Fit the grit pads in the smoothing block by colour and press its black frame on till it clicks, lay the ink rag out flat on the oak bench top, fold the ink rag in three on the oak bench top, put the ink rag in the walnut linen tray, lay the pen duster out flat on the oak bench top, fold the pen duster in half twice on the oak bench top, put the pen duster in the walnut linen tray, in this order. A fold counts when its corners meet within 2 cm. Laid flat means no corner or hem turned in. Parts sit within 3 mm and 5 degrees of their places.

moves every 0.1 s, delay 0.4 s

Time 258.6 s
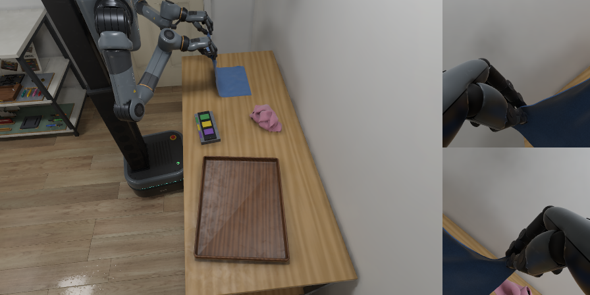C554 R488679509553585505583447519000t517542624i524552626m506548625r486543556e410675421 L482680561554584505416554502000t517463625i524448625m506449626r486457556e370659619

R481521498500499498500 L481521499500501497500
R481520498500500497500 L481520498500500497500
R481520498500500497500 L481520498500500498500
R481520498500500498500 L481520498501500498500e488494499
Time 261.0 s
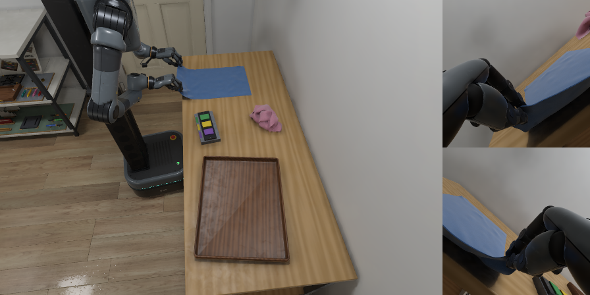C554 R444722504561579506577439520000t517542624i524552625m506548625r486543556e392667413 L439724556562578506422562504000t517463625i524448625m506449626r486457556e343652612

hold
L500501500
hold
hold
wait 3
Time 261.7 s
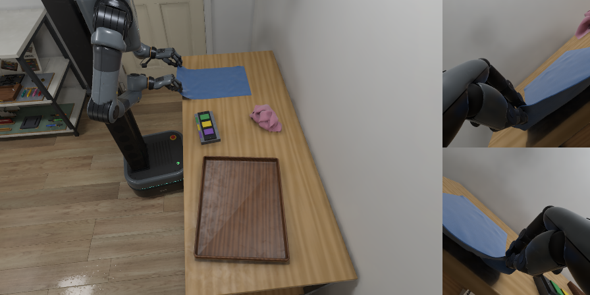C554 R444723504561579506577439520000t517542624i524552625m506548625r486543556e392667413 L438724556562578506422562504000t517463625i524448625m506449626r486457556e343652612

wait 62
R500499500 L501499500
R501498500 L501498500500500501500
R502497500500500501500 L502497500500500502500
R504496500500500502500 L504496500500500502500
R506494500500500503500 L506494500499500503500
R508492501500500505500 L507492501499500505500
R509490501500500506500 L509491502500500505500
R511489501499500506500 L511490501500500506500
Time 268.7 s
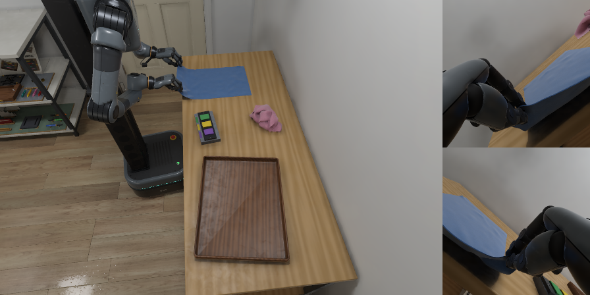C554 R444722504560579506577440520000t517542624i524552625m506548625r486543556e392666413 L439723556561579506421561504000t517463625i524448625m506449626r486457556e343652612

R513489501499500506500 L512489501499499507500
R514489501499500507500 L513489502499499507500
R514489501499500508500 L514489501500500507500
R514489501500500508500 L515489501500500508500
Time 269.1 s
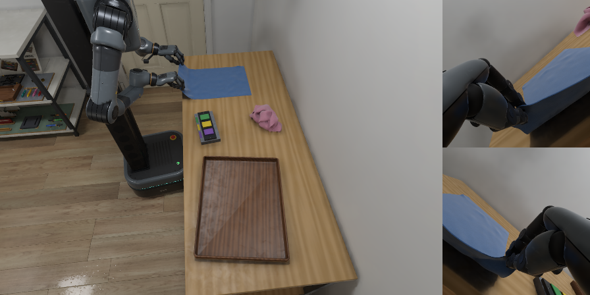C554 R447719504555583506581445520000t517542624i524552626m506548625r486543556e392665412 L442720556556583505417556503000t517463625i524448625m506449626r486457556e342651613

R516490501500500507500 L515490501499500508500
R517491502499500507500 L515491501499500507500
R517491502499500507500 L517490501499500507500
R517491502499500508500e509507505 L517491502500500508500
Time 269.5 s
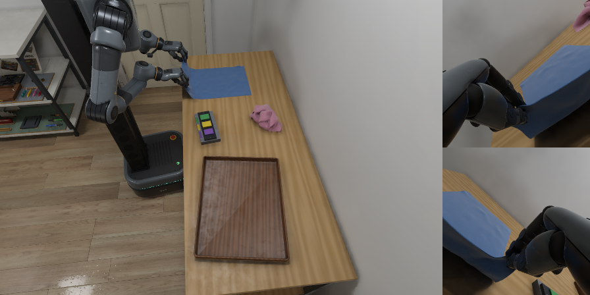C554 R453715505545589504587455521000t517542624i524552626m506548625r486543556e392665411 L447716557547588505412547502000t517463625i524448625m506449626r486457556e342652612

R518492501499500508500 L517492502500500508500
R518492501499500508500 L517493502499500508500
R517493501499500507500 L517493502499500508500e527504509
R517494502499500507500 L516494502500500508500
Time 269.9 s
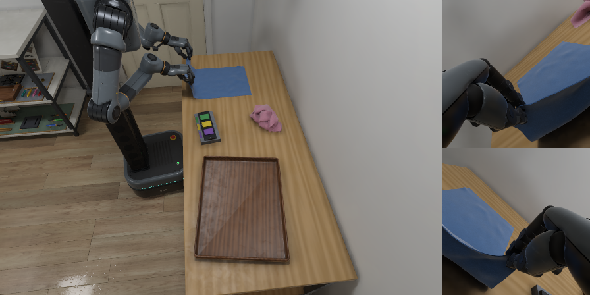C554 R459711506535594503591465521000t517542624i524553626m506548625r486543556e393667413 L453712557537593503407537502000t517463625i524448625m506449626r486457556e347655613

R517496502499500508500 L517496502500500508500
R517498502499500508500 L517499502499499508500
R517501501499500508500 L516501502499500508500
R516504501499500508500 L516503501499500508500
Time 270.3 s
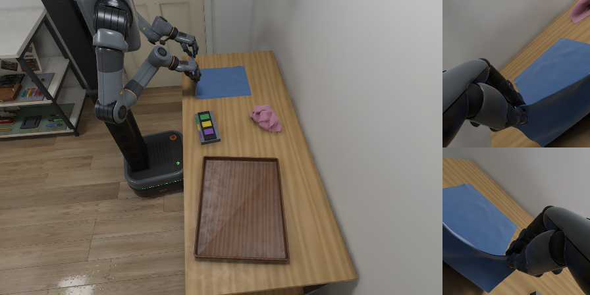C554 R466708506524597502595476522000t517542624i524553626m506548625r486543556e398670416 L460709558525597502403525502000t517463625i524448625m506449626r486457556e357657616

R516506502500500507500t504532484 L516505501499500507500
R516508502500501507500 L516507501499500507500m500518489
R516509501499501508500 L515509502500500508500
R516510501499500508500e520504508 L515510502500500508500
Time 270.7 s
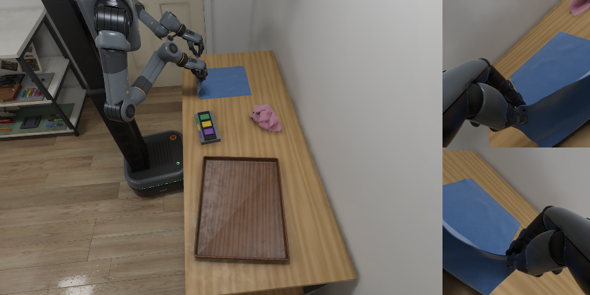C554 R473707507512599501597488523000t517542624i524553626m506548625r486543556e404674421 L466708559513599501401513501000t517463625i524448625m506449626r486457556e368660618

R516511501499500507500 L515511502499500508500
R516511501499500507500 L516511502499500508500
R515511502499500508500 L516510501499500507500
R515510502499500508500 L515510502499500507500
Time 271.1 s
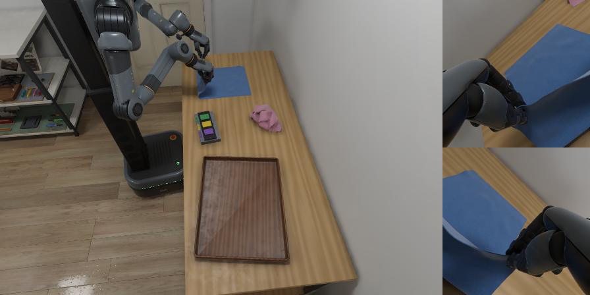C554 R480711508501600500598499522000t517543624i524553626m506548625r486543556e410677426 L473712560502600500400502501000t517463625i524448625m506450626r486457556e378662618

R514510501499500508500 L514510501499500507500
R514510501500500507500 L514511501500500508500
R515511500500500507500 L514511501500500508500
R514512500499500508500 L513511501499500507500e521498495
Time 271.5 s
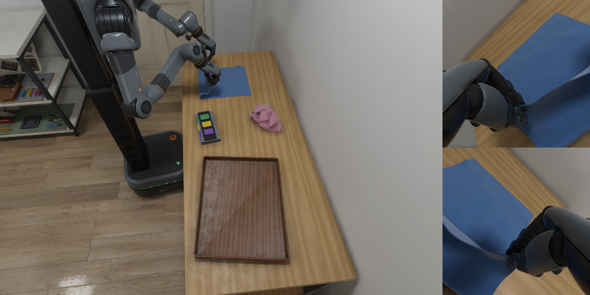C554 R486716509489599498597511522000t517543624i524553626m506548625r486543556e418678430 L479716561490599498400490501000t517463625i524448625m506450626r486457556e388663616

R513512501499500508500 L513511502499500507500
R513511502499500507500 L512512502499500507500
R512511501499500507500 L511512501499500507500
R511510501500500506500 L510511501500499506500
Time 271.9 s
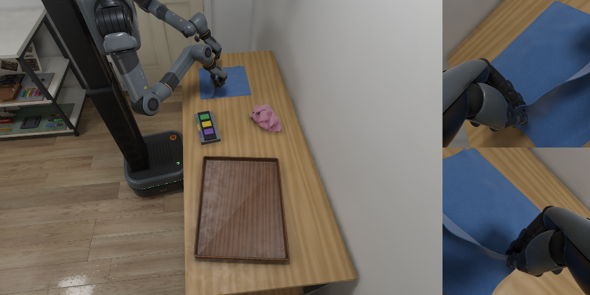C554 R492720509478597497595522522000t517543624i524554626m506548625r486543556e424679434 L485721561478598497402478502000t517463625i524448625m506450626r486457556e397664614

R509509501500500504500 L509509501500500504500
R507508500 L507508500500500502500
R505506500 L506506501
R503505501 L503504500
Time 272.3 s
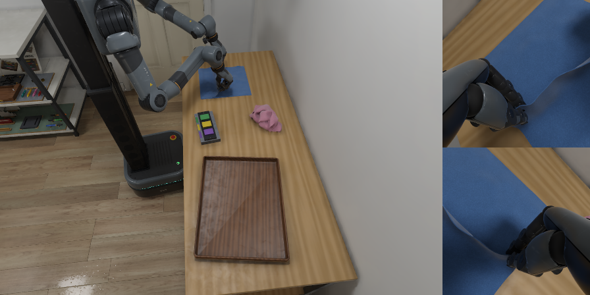C554 R497725510467594495592534521000t517543624i524554626m506548625r486543556e431679439 L489726562468595495405468502000t517463625i524448625m506450626r486457556e406663611

R502503501 L502502500
R502501500 L501501500
R501500500 L501501501
hold
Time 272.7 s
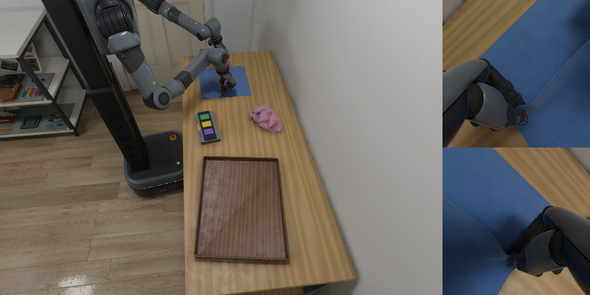C554 R500729510463593495590537521000t517543624i524554626m506548625r486543556e434678441 L493730562464593495407464502000t517463625i524448625m506450626r486457556e410664608

L500500500
hold
hold
hold
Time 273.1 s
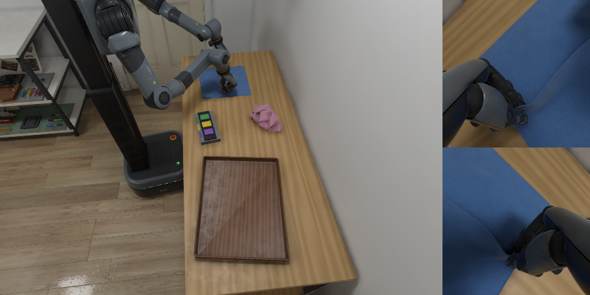C554 R501730510463593495590537521000t517543624i524554626m506548625r486543556e435678441 L493731562464593495407464502000t517463625i524448625m506450626r486457556e410664608

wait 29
Rt504530484 Li499517492
Rt502519491i499489496m500494495r500499502 Lt502474489i499508496m500508494r500501502
Rt500493499i501510500m500514499r500498506 Lt500500497i501486501m500486500r500502506
Rt500474500i502523499m500527501 Lt499521499i502477500m500470501r500501507
Rt499471501m500531500r500499506 Lt499527500i502475500m500475500r500500507
Rt499474501i502519499r500500506 Lt500524500i502482499m500483498r500501505
R500500500t499488500m500509499r500500504 Lt500510499m500493498r500501503
Lm500497499
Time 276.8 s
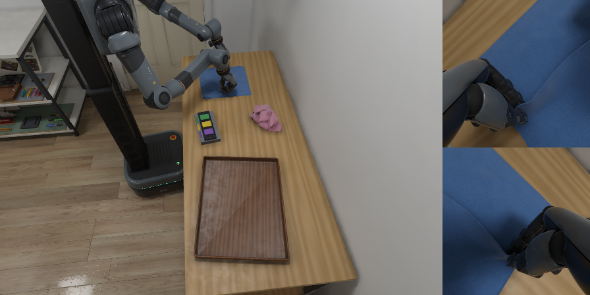C554 R501730510463593495590537521000t518544623i524556626m506551624r487542559e434678441 L493731562464593495407464502000t517462624i524445625m506446625r487459559e410664608

Ri500501500
hold
hold
hold
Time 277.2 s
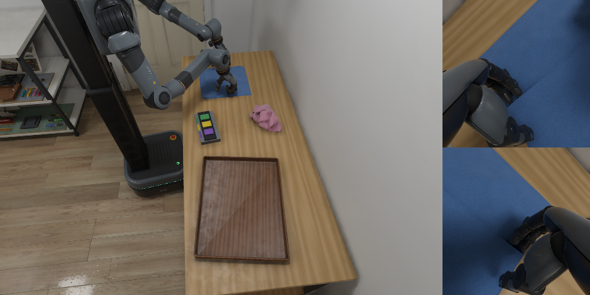C554 R501730510463593495590537521051t517513624i527580625m506581624r487541566e434678441 L493731562464593495407464502051t517487624i527420625m506420624r487460566e410664608

R501500500 L501500500
R502500500 L502500500
R503500500 L503500500
R504499500 L504498500
R505497500 L505496501
R505494500 L505494501
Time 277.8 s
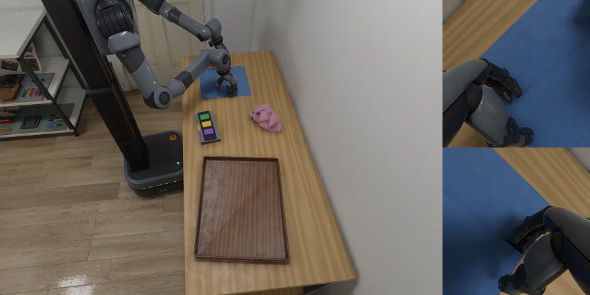C554 R501730510463593495590537521053t517512624i527581625m506581624r487541566e435678441 L494731562464593495407464502052t517487623i527419625m506419624r487460567e410664608

R504491501 L504491500
R501487501 L501487500
R498484500 L498484500
R490482499500500498500 L490483499500500498500
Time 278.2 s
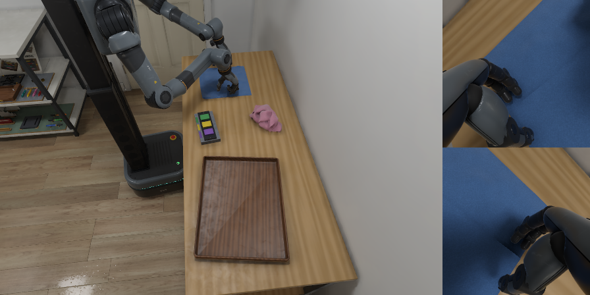C554 R503729510463593495590537521053t517512624i527581625m506581624r487541566e436678442 L495730563464593495407464501052t517487623i527419625m506419624r487460567e412663607

R483481498500501495500 L482481498501499495500
R478485498500501493500 L478485498501499493500
R477490498500501493500 L477490498501499493500
R477496498500501494500 L478496498501499494500
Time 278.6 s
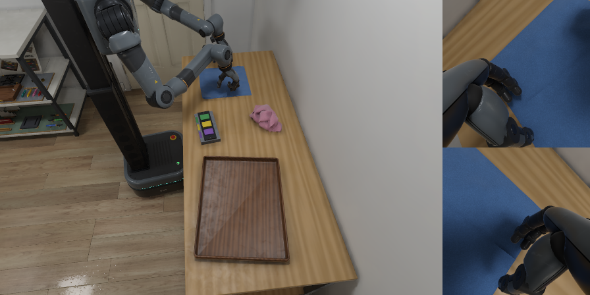C554 R503723510464593495591536521053t517512624i527581625m506581624r487541566e437677442 L496724563465593495406465502052t517487623i527419625m506419624r487460567e412662608

R478499498500501494500e480500486 L479499498501499494500
R479500497500501494500 L479500497501499494500
R479500497500501494500 L479500497501499495500
R480500498500501495500 L480500498501499495500e480499506
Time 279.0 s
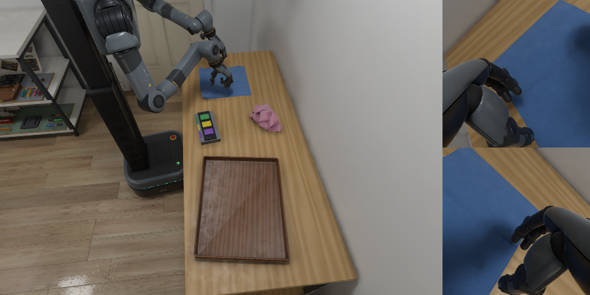C554 R495718509473596496594527520053t517512624i527581625m506581624r487541566e429679437 L487718562475597497403474500052t517487623i527419625m506419624r487460567e402663613

R481500499500501496500 L481500498501499496500
R484501499500501496500 L484501499500499496500
R486501499500501496500 L486501499500499497500
R488500498 L488500498501500498500
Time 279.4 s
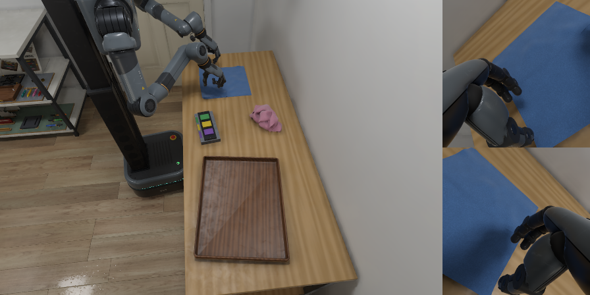C554 R486718508482598497597518519053t517512624i527581625m506581624r487541566e421679432 L478718561483599498401483498052t517487623i527419625m506419624r487460567e392663615

R490499498500500498500 L491500498501500498500
R494500499 L494501499
R496501500500500499500 L496500500500500499500
L498500500
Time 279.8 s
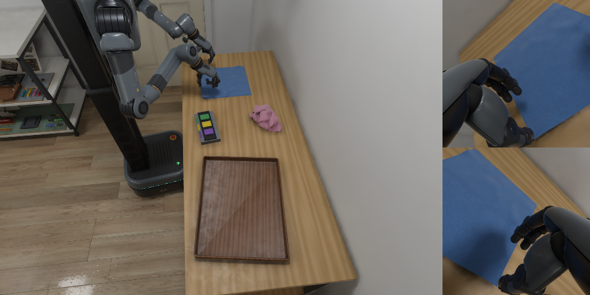C554 R479718508488599497598512517053t517512624i527581625m506581624r487541566e414678429 L472718560489599498401489496052t517487623i527419625m506419624r487460567e384663617

R499500500
hold
hold
R500501500 L500500500
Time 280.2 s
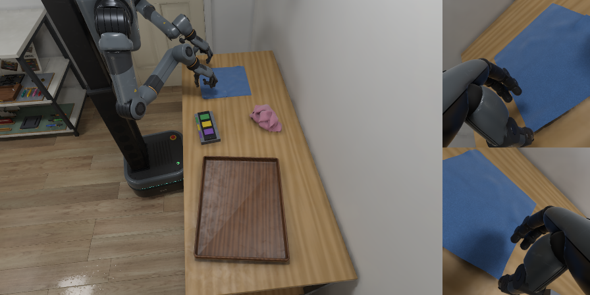C554 R477718507490599497598510517053t517512624i527581625m506581624r487541566e411678427 L469719559491600499401491496052t517487623i527419625m506419624r487460567e381663617

R499502500 L499502500
R498505500 L497505501
R496508500 L496508501
R494512499 L494512501
R492515499 L493515501
R492516499 L492516501
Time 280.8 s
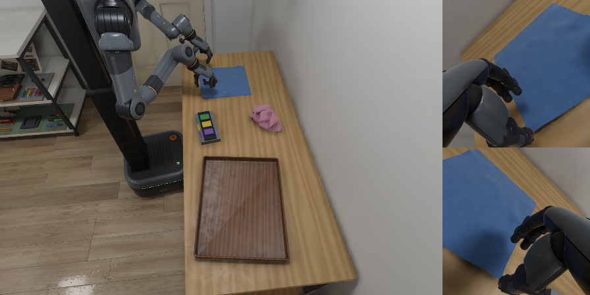C554 R476718507490599497598510517053t517512624i527581625m506581624r487541566e411678427 L469719559491600499401491496052t517487623i527419625m506419624r487460567e381663617

R492516500 L492517501
R495516500 L495517501
R497516500e500498498 L497516500
R499513500 L499513500
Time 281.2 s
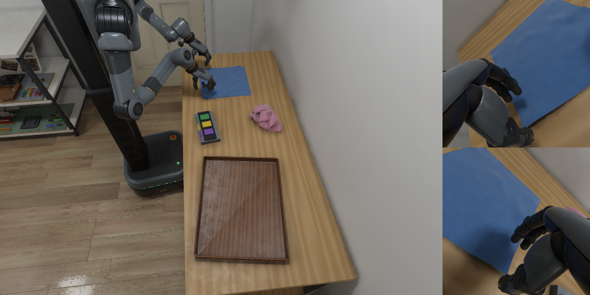C554 R474723507490599497598510517053t517512624i527581625m506581624r487541566e408677426 L467724560491600499401491496052t517487623i527419625m506419624r487460567e378663616

R500509499 L500510500
R500506500 L500506500
R500503500 L500502500
L499501500
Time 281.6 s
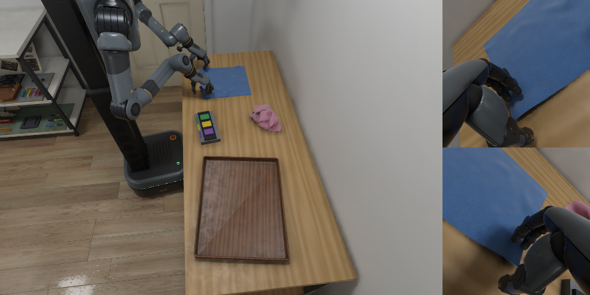C554 R472730507490599497598511517053t517512624i527581625m506581624r487541566e407677426 L464731560491600499401491496052t517487623i527419625m506419624r487460567e376664615

R498500500
R496500499 L496500500
R493500499 L493500500
R489500499 L489500499500500499500e493497503
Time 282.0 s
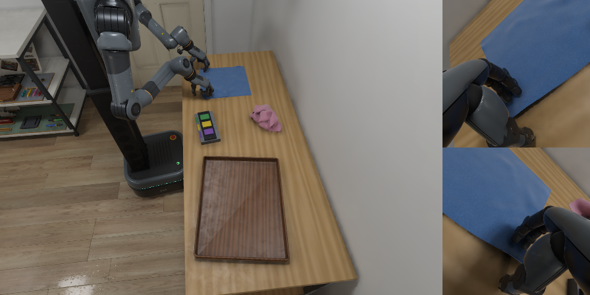C554 R472733507490599497598510517053t517512624i527581625m506581624r487541566e407677426 L464734560491600499401491496052t517487623i527419625m506419624r487460567e375665614

R486500499500500499500 L486500498
R484500498 L484500499
R483500498500500499500 L483500498
R482500498 L483500498500500499500
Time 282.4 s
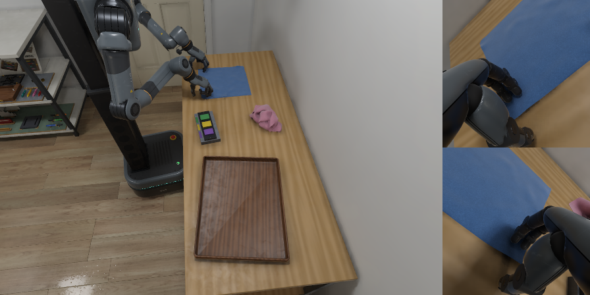C554 R470733506490599497598510517053t517512624i527581625m506581624r487541566e406676425 L463734560491600499401491496052t517487623i527419625m506419624r487460567e374665614

R481500498 L482501498
R482500498500500499500 L481501498500500499500
R481501499 L481500499
R481501499501500499500 L482500499
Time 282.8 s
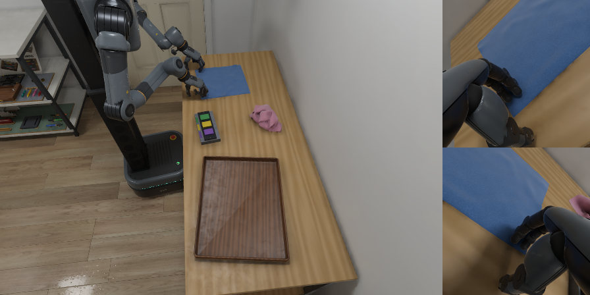C554 R463733506491600497598509517053t517512624i527581625m506581624r487541566e401675423 L456734559492600499400492496052t517487623i527419625m506419624r487460567e369663615

R482501498e491494493 L482500498500500499500
R481501498 L482501498
R482500498500500499500 L482501498e488492502
R481500498 L482500498500500499500
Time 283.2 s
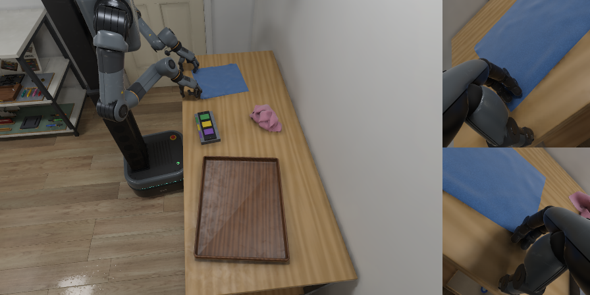C554 R455733505492600498598508517053t517512624i527581625m506581624r487541566e395673421 L448734559493600499400493496052t517487623i527419625m506419624r487460567e362661615

R482500498 L481500499
R484500499 L483500499
R485500499500500499500 L486500498
R489501499 L490501498500500499500
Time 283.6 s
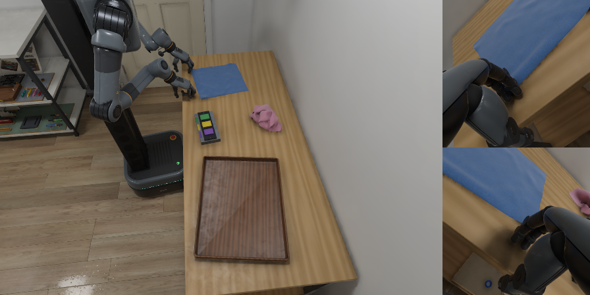C554 R447733504494600498598507517053t517512624i527581625m506581624r487541566e391670418 L441734558494600499400494496052t517487623i527419625m506419624r487460567e356658615

R492501499 L492501499
R495501499
L498500500
hold
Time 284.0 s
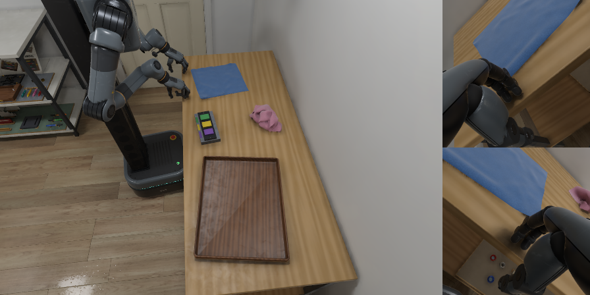C554 R440733503495600498598505517053t517512624i527581625m506581624r487541566e386668417 L433734557495600499400495496052t517487623i527419625m506419624r487460567e351655615

L500500500
hold
hold
R500499500 L500499500
